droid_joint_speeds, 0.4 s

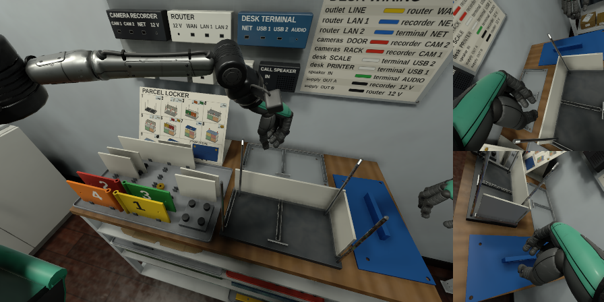R joints 47 81 -53 89 116 -63 -64, 448 -400 192, 0 0 -100, 50 87 0, 25, tips 15 27 124, 21 67 126, 4 67 125, -12 67 122, -27 70 109. L joints 105 42 -98 110 86 -52 24, 467 15 320, 0 -1 -100, -67 74 -1, 11, tips 15 -34 125, 21 -59 126, 4 -60 125, -12 -60 122, -28 -62 109. Torso joints 349. Base. Head 15 40. Camera 97 23 613, 72 20 -67, 27 -96 -1

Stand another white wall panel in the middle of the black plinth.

[0.00, 0.00, 0.00, 0.00, 0.00, 0.00, 0.00, 0.75, 0.000, 0.000, 0.000, 0.000, 0.000, 0.000, 0.000, 0.000, 0.000, 0.000, 0.000, 0.000, 0.000, 0.000, 0.000, 0.06, 0.46, -0.06, 0.23, -0.30, -0.18, 0.50, 0.89, 0.000, 0.000, 0.000, 0.000, 0.000, 0.000, 0.000, 0.000, 0.000, 0.000, 0.000, 0.000, 0.000, 0.000, 0.000, 0.000, 0.000, 0.000, 0.000, 0.00, 0.00]
